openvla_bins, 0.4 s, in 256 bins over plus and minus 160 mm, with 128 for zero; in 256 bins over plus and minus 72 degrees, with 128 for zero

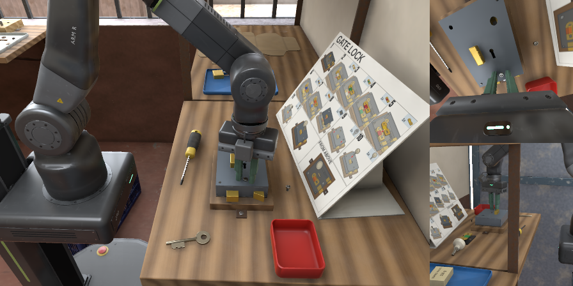R 67 71 681, 1 80 60, 95 18 -26, 18. Camera 537, -1 -80 -60

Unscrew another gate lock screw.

127 128 128 129 134 133 1
